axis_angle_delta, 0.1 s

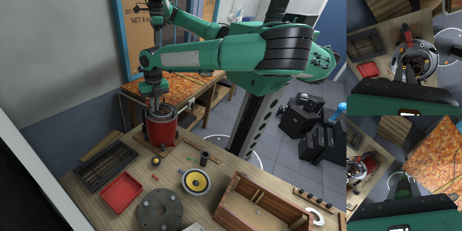R 499 -296 401, 0 0 -100, -26 -97 0, 29. L 639 -3 216, 0 0 -100, -100 1 0, 9. Base. Camera 837 516 602, -39 -69 -61, -88 46 4

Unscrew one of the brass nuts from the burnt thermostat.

right position: 0.0 0.0 0.0; gripper: 0.0
left position: 0.0 0.1 -0.1; rotation: 0.54 0.80 -0.28 0.1; gripper: 2.4
base: 0.0 0.0 0.0
